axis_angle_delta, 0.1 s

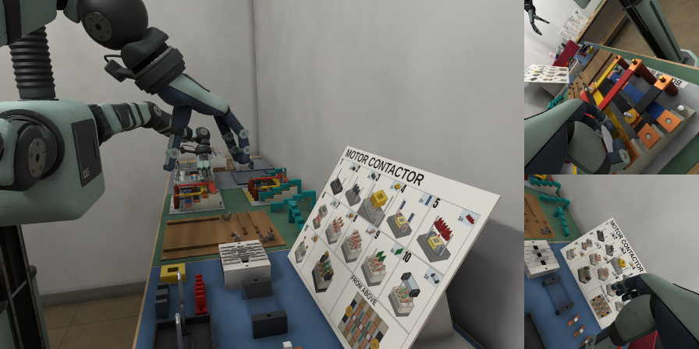R 369 -293 304, -1 0 -100, 95 30 -1, 81, tips 13 -10 103, 18 89 104, 3 90 105, -11 90 102. L 354 584 46, 0 1 -100, -3 100 1, 7, tips 15 -25 90, 15 -51 91, 6 -37 54, -8 -35 49. Base. Camera 367 -780 394, 16 96 -23, 98 -17 -4

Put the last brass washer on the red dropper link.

right position: 0.0 0.0 0.0; rotation: 0.52 -0.85 -0.07 0.1
left position: -0.1 0.0 0.9; rotation: -0.30 -0.95 -0.09 0.1; gripper: 0.0; thumb: 0.0 -0.4 -0.2; index: 0.0 0.4 -0.2; middle: 0.0 0.0 0.0; ring: 0.0 -0.1 0.0
base: 0.0 0.0 0.0
